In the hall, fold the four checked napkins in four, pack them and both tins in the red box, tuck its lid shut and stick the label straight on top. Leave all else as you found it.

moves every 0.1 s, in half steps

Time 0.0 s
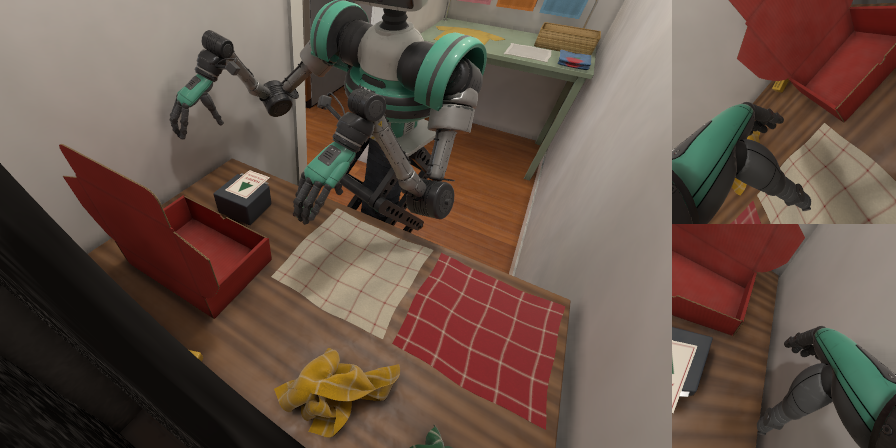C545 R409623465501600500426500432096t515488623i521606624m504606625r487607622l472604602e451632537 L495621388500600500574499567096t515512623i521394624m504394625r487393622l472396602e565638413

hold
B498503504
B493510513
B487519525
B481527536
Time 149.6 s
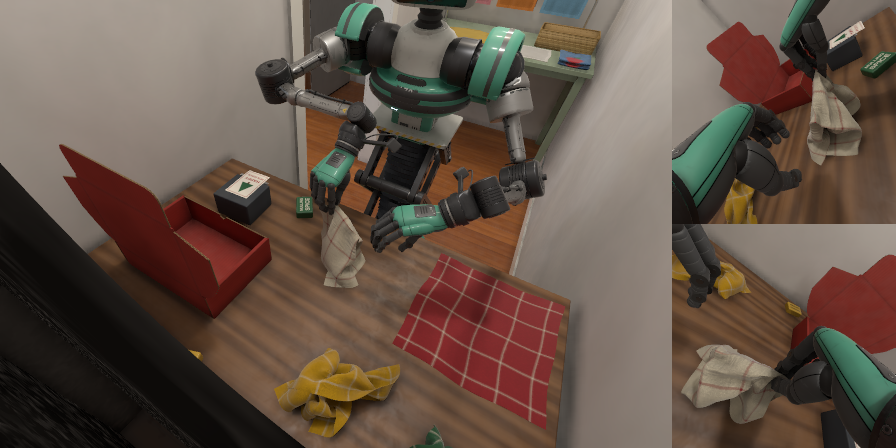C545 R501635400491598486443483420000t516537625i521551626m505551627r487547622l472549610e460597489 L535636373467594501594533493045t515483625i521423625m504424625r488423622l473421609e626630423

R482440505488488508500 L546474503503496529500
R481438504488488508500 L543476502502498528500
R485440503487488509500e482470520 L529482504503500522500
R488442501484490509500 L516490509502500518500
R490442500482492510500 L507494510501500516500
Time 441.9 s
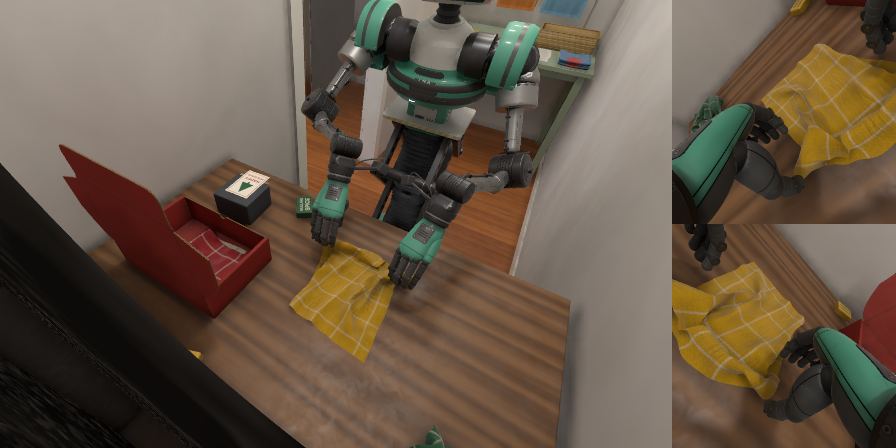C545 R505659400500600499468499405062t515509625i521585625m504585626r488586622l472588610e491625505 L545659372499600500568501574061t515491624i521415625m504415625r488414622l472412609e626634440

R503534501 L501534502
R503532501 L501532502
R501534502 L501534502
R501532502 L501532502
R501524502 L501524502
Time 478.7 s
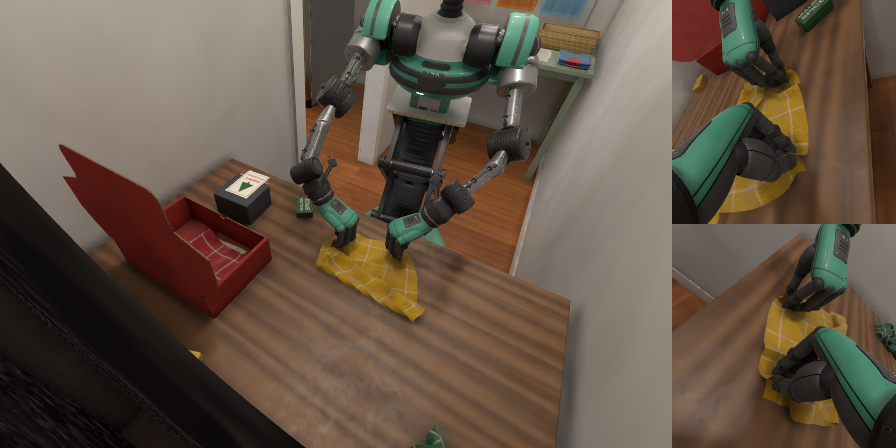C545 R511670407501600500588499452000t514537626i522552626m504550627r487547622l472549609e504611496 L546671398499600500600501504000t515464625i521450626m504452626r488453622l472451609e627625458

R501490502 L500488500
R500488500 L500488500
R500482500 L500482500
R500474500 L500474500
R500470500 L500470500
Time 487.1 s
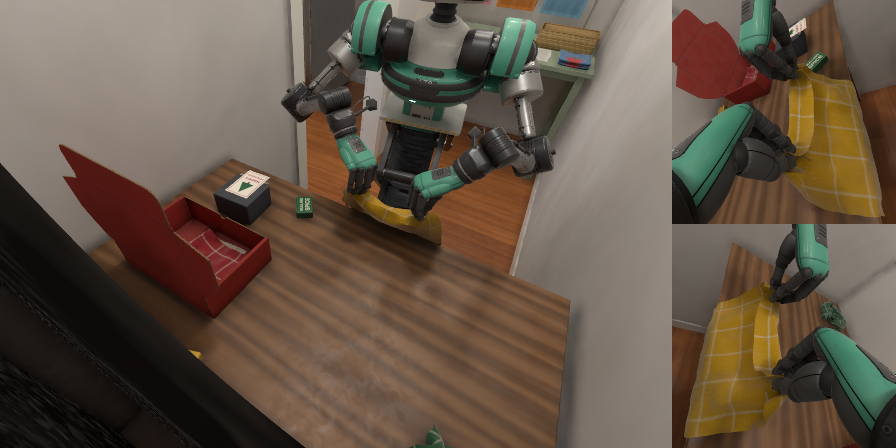C545 R521635416503600495557495418000t515537626i522551626m504550627r487547622l472549609e474622507 L553635397495600500599505489000t515464625i521450626m504452626r488453622l472452609e636624440

B540494500
B540494500
B540494500
B538494500
B536494499
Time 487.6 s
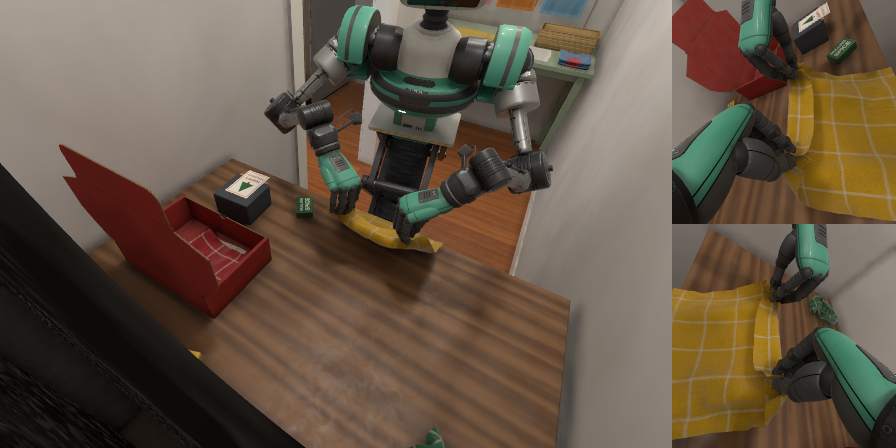C545 R510635397503600496557495418000t515537626i522551626m504550627r487547622l472549609e463622489 L543635378495600501599505489000t515464625i521450626m504452626r488453622l472452609e625624421

B532494500
B529496500
B524496500
B519497499
B513498500
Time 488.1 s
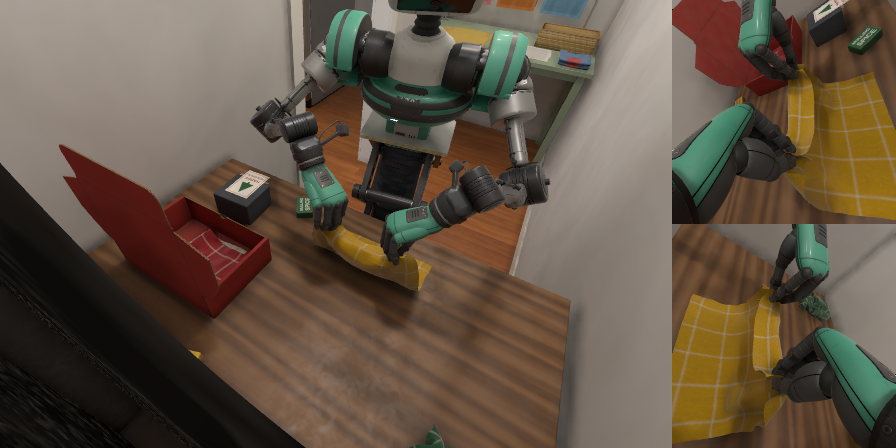C545 R502635385503600496557495418000t515537626i522551626m504550627r487547622l472549609e456622476 L535636366495600501599505489000t515464625i521450626m504452626r488453622l472452609e618624409

B508499500
hold
hold
hold
hold
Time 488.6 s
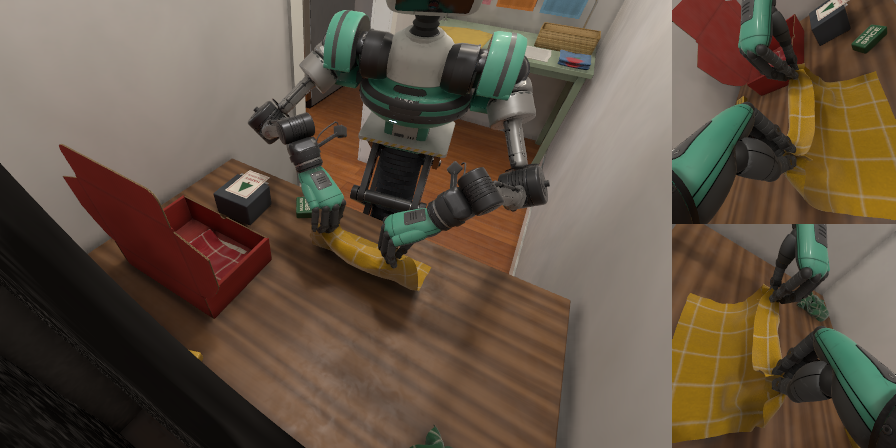C545 R502635384503600496557495418000t515537626i522551626m504550627r487547622l472549609e455622475 L534635364495600500599505489000t515464625i521450626m504452626r488453622l472452609e617624407

hold
R491510487 L491510487
R483520475502498499500 L485518474500502500500
R481524469 L481522469
R481524469500498500500 L480522468
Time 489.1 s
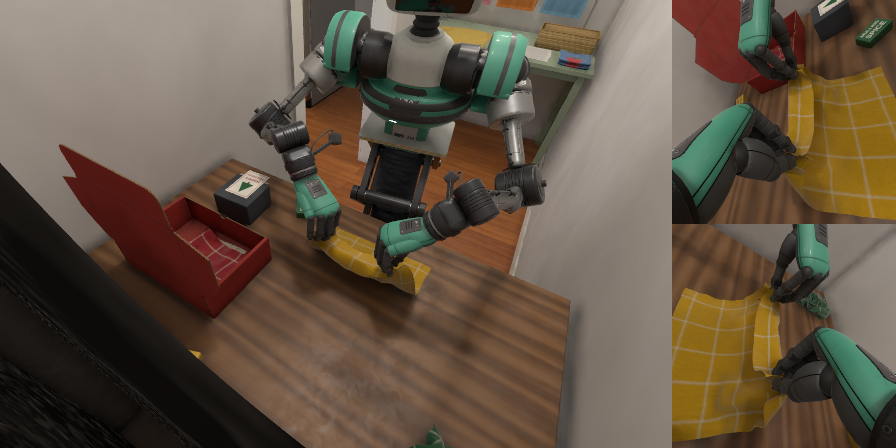C545 R499638379503600497558495419000t515537626i522551626m504550627r487547622l472549609e456622473 L532638360495600501599505488000t515464625i521450626m504452626r488453622l472452609e614623406

R481524469 L481524469500502500500
R481522469498498501500 L482524471
R481522472 L480522470
R481522472 L481522469498502501500
R480524470500498500500 L481524469
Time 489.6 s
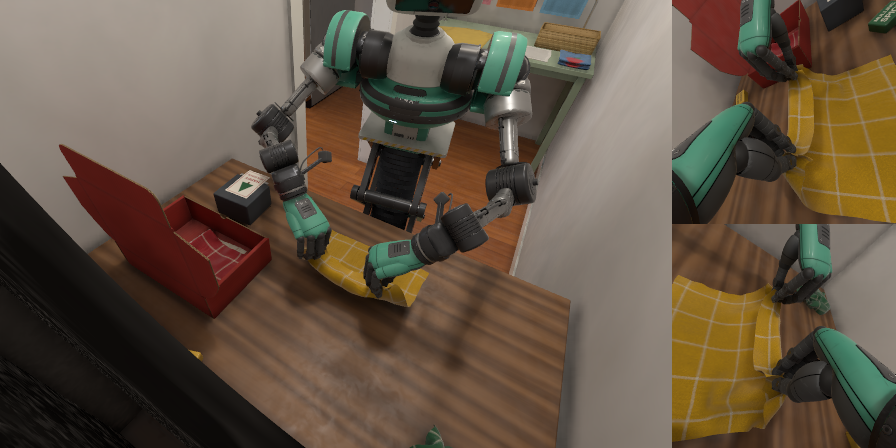C545 R494645371503600496559495420000t515537626i522551626m504550627r487547622l472549609e458622469 L527645352495600501599505486000t515464625i521450626m504452626r488453622l472452609e606620404

R481524469 L481524469
R481524469 L481522469
R482520471498498501500 L481520472498502501500
R489512484 L489512484
R497504495 L497504495
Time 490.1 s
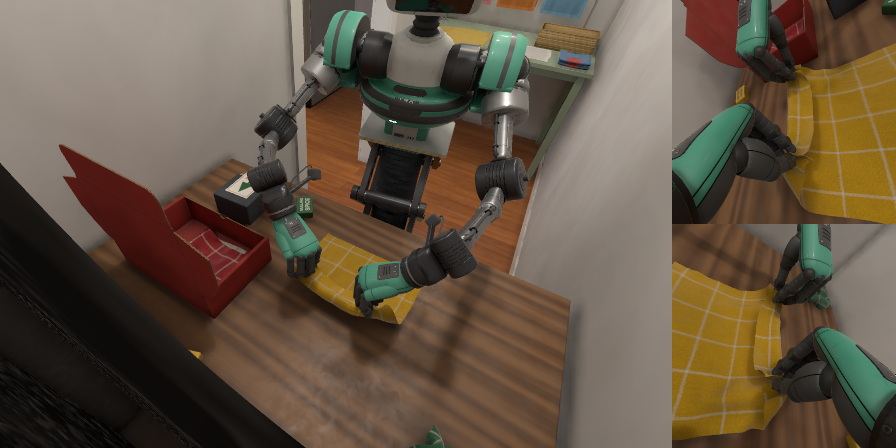C545 R489651364503600497561495421000t515537626i522551626m504550627r487547622l472549609e461621464 L522651345495600501599505485000t515464625i521450626m504452626r488453622l472452609e598615402

hold
hold
hold
hold
R507498510 L507498510
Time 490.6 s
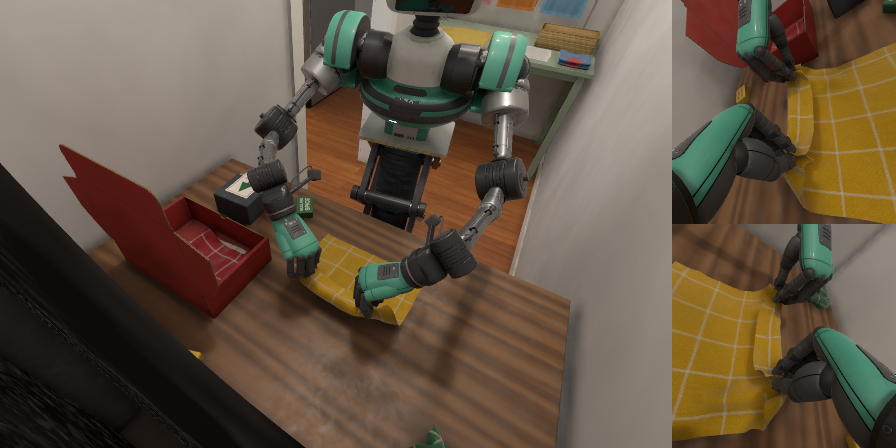C545 R489651364503600496561495421000t515537626i522551626m504550627r487547622l472549609e461621464 L522651345495600501599505485000t515464625i521450626m504452626r488453622l472452609e598615402

R516494523 L515494521
R519492531 L519494528
R518494529 L520492530
R518494526 L519494528
R518496526 L518496526
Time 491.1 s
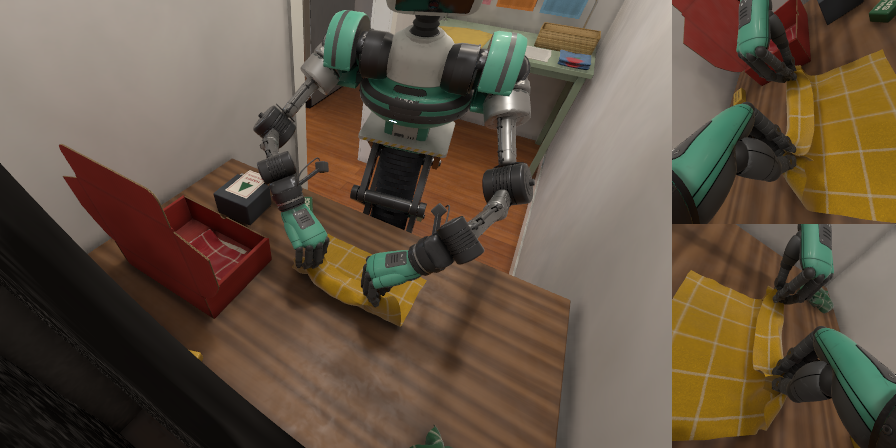C545 R494649371503600496561495421000t515537626i522551626m504550627r487547622l472549609e459623469 L527649351494600500599505485000t515464625i521450626m504452626r488453622l472452609e606621405

R519494528 L518496526
R519496528 L516496528
R515500526 L516500528
R516508523 L515506526
R515510521 L515510521501502497500
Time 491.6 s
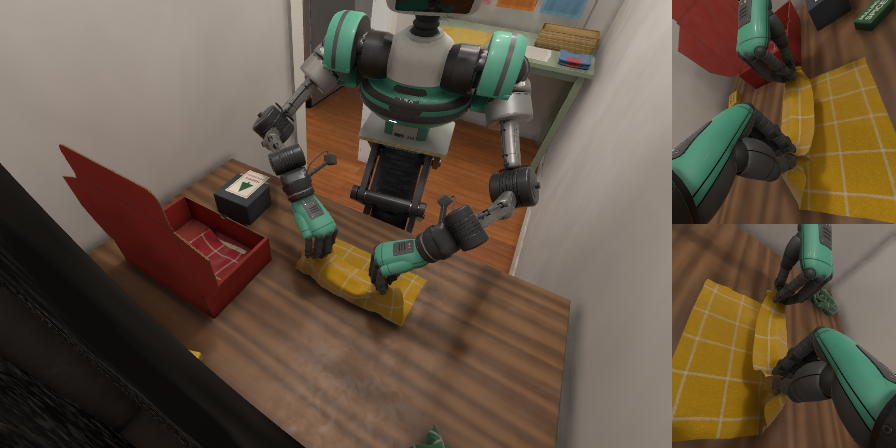C545 R498649377503600496561495421000t515537626i522551626m504550627r487547622l472549609e458625474 L531649358495600500599505485000t515464625i521450626m504452626r488453622l472452609e613625408

R513512523502498499500 L513512523
R513512523503498501500 L513512523
R516510523 L515512521
R516510523 L515510521502502499500
R516512523501498502500 L514512524501502497500
